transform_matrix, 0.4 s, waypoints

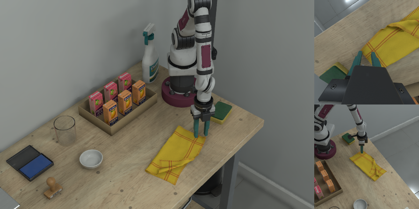R 279 45 940, 1 0 -100, 21 -98 0, 28. Camera 1574 -197 2245, -75 4 -66, 6 100 0
matrix: 0.977 0.212 0.006 0.279 0.212 -0.977 -0.002 0.045 0.006 0.004 -1.000 0.940; gripper: 0.028

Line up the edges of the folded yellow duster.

matrix: 0.994 -0.105 0.000 0.316 -0.105 -0.994 -0.001 -0.007 0.000 0.001 -1.000 0.980
